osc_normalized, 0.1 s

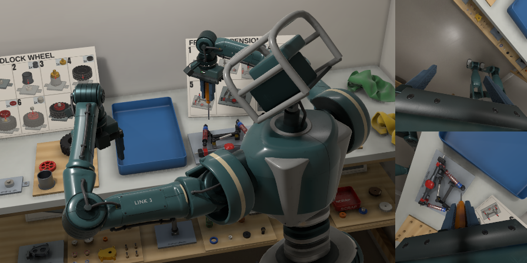R 582 -178 178, 0 0 -100, 95 31 0, 20. L 339 372 308, 0 0 -100, 0 -100 0, 110. Base. Camera -733 849 1213, 65 -49 -58, -61 -79 -3

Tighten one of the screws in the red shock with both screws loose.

[-0.017, -0.033, 0.009, 0.000, 0.001, 0.333, 0.73, 0.000, 0.000, 0.000, 0.000, 0.000, 0.000, -1.00, 0.000, 0.000, 0.000]
